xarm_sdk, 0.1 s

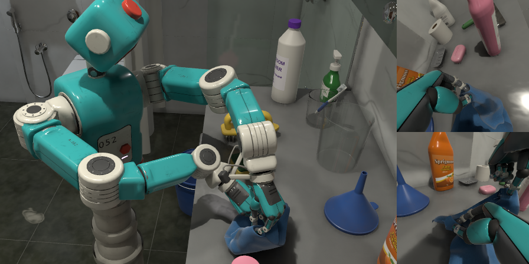R 443 147 57, 28 69 -67, 93 -36 3, 0, tips 11 27 81, 11 37 82, 4 30 41, -7 28 37, -14 28 34. L 493 57 102, -17 -19 -97, -99 2 17, 0, tips 8 -26 80, 12 -36 81, 4 -29 42, -6 -28 37, -14 -28 34. Camera 789 -336 654, -62 53 -58, 65 76 1
right.set_servo_cartesian([443.0, 147.1, 57.1, 177.8, -48.1, 70.8])
right.set_gripper_position(0)
right.move_thumb(11.1, 26.6, 80.9)
right.move_index(10.8, 36.6, 81.7)
right.move_middle(4.4, 29.7, 41.2)
right.move_ring(-6.7, 28.1, 36.9)
right.move_little(-14.2, 27.6, 33.9)
left.set_servo_cartesian([492.7, 57.0, 102.4, 170.0, -11.0, -89.5])
left.set_gripper_position(0)
left.move_thumb(8.3, -26.3, 80.2)
left.move_index(12.0, -36.3, 80.6)
left.move_middle(4.1, -29.5, 41.8)
left.move_ring(-6.2, -28.0, 37.0)
left.move_little(-14.1, -27.8, 33.9)

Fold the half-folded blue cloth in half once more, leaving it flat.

right.set_servo_cartesian([429.1, 146.3, 80.1, 176.2, -53.1, 75.0])
right.move_thumb(11.4, 37.5, 76.1)
right.move_index(12.2, 25.6, 76.7)
right.move_middle(4.4, 29.1, 42.1)
right.move_ring(-6.7, 28.2, 36.6)
right.move_little(-13.9, 27.7, 34.0)
left.set_servo_cartesian([492.2, 66.1, 110.1, 169.9, -11.0, -89.5])
left.move_thumb(10.8, -33.6, 77.3)
left.move_index(12.7, -28.9, 77.3)
left.move_middle(4.1, -29.6, 41.8)
left.move_ring(-6.3, -27.6, 37.3)
left.move_little(-13.9, -27.8, 34.0)
